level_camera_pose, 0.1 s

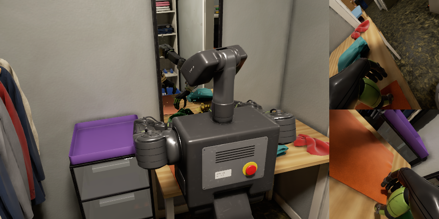R 180 744 1324, -8 99 10, -98 -6 -19, 42, tips 15 18 125, 21 75 125, 4 75 125, -12 76 121, -27 78 109. L 271 744 982, -2 100 -1, -97 -2 -25, 42, tips 15 -19 124, 21 -75 126, 4 -76 126, -13 -76 122, -28 -78 109. Base. Camera 1580, -2 40 92, 100 6 0
R545686581492599510402494481042t500500500i500500500m500500500r500500500l500500500 L568686496498600499403498475042t500500500i500500500m500500500r500500500l500500500 B500500500

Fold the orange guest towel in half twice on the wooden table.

R545690581493599510402494481042l500499500 L568690495498600499403498475042t500501500
